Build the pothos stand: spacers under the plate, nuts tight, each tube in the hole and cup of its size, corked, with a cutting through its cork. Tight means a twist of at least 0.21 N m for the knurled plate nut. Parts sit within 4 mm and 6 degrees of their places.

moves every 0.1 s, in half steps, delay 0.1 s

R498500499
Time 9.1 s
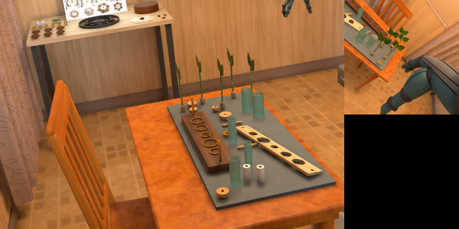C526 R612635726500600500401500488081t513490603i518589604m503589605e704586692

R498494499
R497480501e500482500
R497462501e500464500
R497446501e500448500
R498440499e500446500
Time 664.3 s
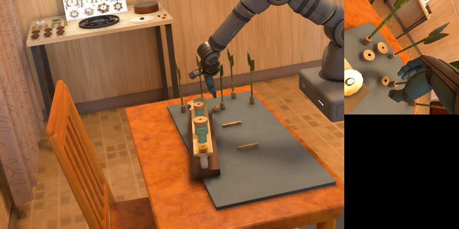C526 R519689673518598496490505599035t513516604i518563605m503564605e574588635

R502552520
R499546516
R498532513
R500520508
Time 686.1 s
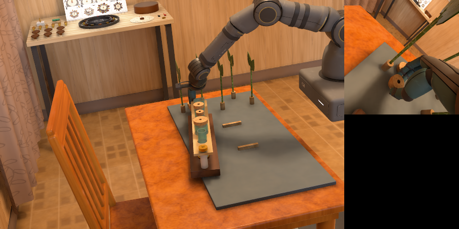C526 R499702679494600499490501600024t513520604i518557606m503555605e565604638

R500494500
hold
hold
R500496500
R500494500
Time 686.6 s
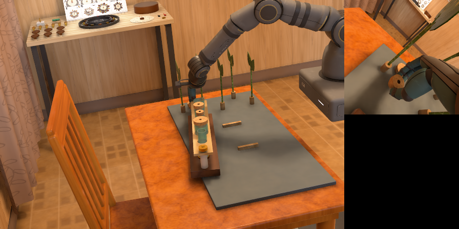C526 R499700678495600499490501600024t513520604i518557606m503555605e566603638

R502490500
R502486500t501509498i500494498
R502484498e504490491
R502482498
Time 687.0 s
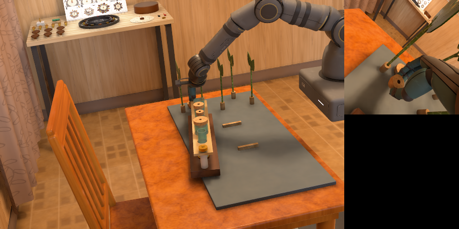C526 R500699678495600499490501600024t513520604i518557605m503555605e566602638

R502486498t501509499
R502488498i499494499m501497498
hold
hold
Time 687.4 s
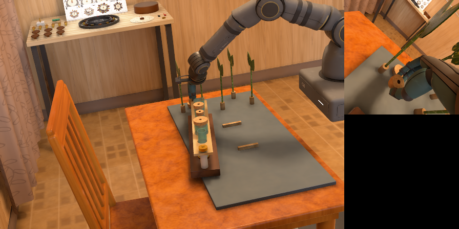C526 R500696678494600499490501600024t513519605i518557605m503554605e567600637

hold
hold
R500506500
R500512500
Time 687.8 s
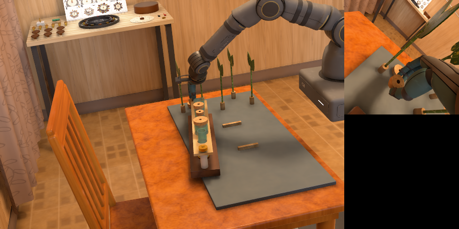C526 R500696678495600499490501600024t513519605i517557605m504555604e567600637

R502524498498500498500
R504532497
R504538497497500496500
R502538498
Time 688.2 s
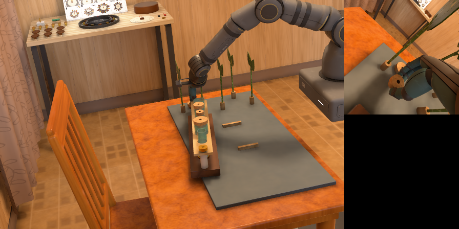C526 R500700677495600498490502600024t513519605i517557605m504555604e566602638

R500532500498500498500
R502524502
R501512504498500500500
hold
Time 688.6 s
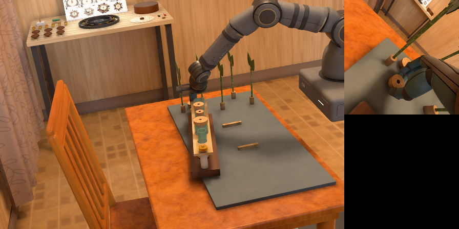C526 R500705677496600497490503599024t513519605i517557605m504555604e565606638

hold
R500500500
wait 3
Rt500505499i500497499m500499499
Rt500499500i500499500m500499500
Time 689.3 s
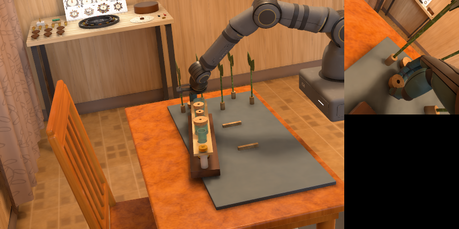C526 R500706677496600496490503599024t513519605i517557605m504555604e565607639

Ri500501500m500501500
Rt500499500i500502500m500502500
Rt500498500i500503500m500503500
Rt500497500i500503500m500503500
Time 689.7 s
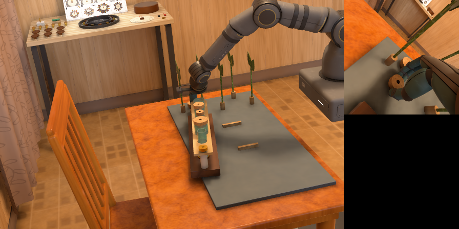C526 R500706677496600496490503599027t513517605i518559606m504556604e565607639

Rt500495500i500505500m500507501
Rt500497500
Rm500505501
hold
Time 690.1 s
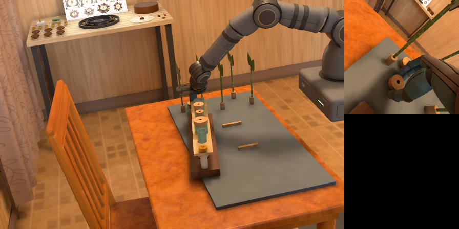C526 R500706677496600496490503599037t513514605i518564606m504562605e565607639

hold
Rt500501500
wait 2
R498500500
R496500499
R495500497
R495498497
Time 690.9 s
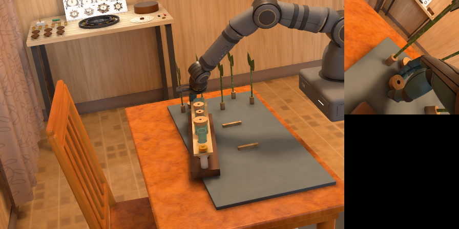C526 R500706677496600496490503599038t513514605i518565606m504564605e565607639

hold
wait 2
Rt500504500i500497500m500497500
Rt500506500i500495500m500495500
Rt500506500i500494500m500495500
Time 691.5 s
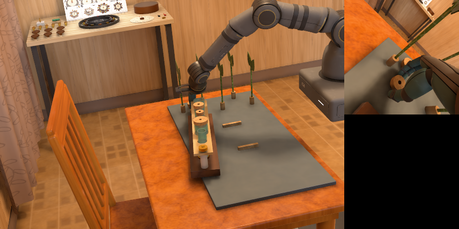C526 R500706677496600496490503599036t513515605i518564606m504564605e565607639

Rt500506500i500494500m500495500
Rt500506500i500494500m500495500
Rt500502499i500498499m500499499
Rt500506498i500496499m500499499
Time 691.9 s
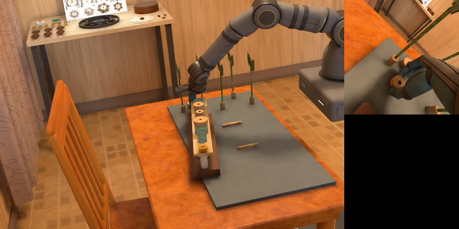C526 R500706677496600496490503599026t513520605i518559606m504558606e565607639

Rt500511497i500494498m500498499
Rt501512497i500493498m500497499
hold
hold
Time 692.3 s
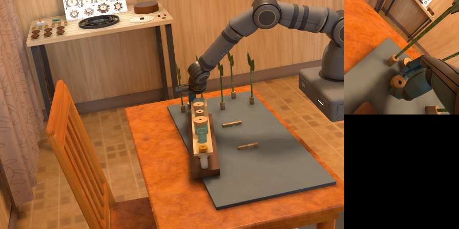C526 R500706677496600496490503599025t513521604i518558605m504558605e565607639

R498496500t501510498
R498494500
R498488500
R500482500
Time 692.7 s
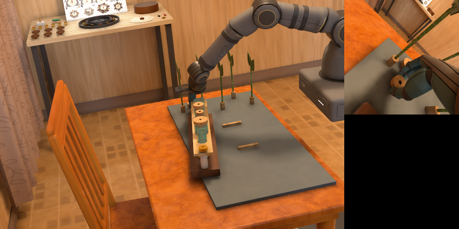C526 R499705677496600496490503599025t513521604i518558605m504558605e565607639

R502476498
R501472496
R501474496
R502476498
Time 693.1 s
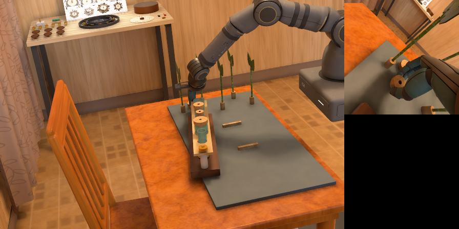C526 R499702676496600496490503599025t513521604i518558605m504558605e566604639

R502482500
R502486502
hold
hold
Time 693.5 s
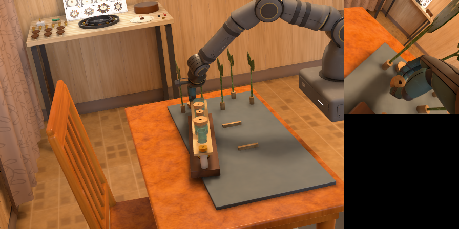C526 R500698676496600496490503599025t513521604i518558605m504558605e567602639

hold
R500494498
R500486498
R501474496
R501460494
